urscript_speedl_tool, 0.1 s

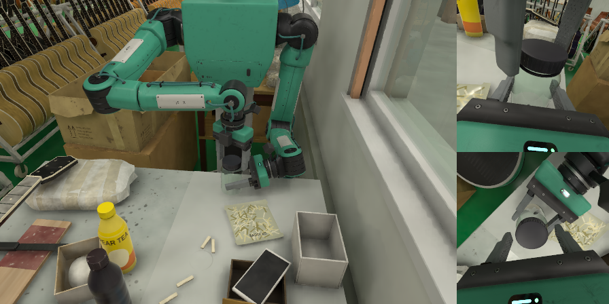R 12 532 730, -1 100 0, 80 0 -60, 80. L 0 602 730, -97 24 -8, -9 -1 100, 66. Camera 648, 0 57 82, 100 0 0

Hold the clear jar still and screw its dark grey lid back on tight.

speedl(in_tool([0.000, 0.001, -0.004, 0.00, 0.01, 0.03]), a=5) # right
rq_move(71) # right
speedl(in_tool([0.000, 0.000, 0.000, 0.00, 0.00, 0.00]), a=5) # left
rq_move(124) # left
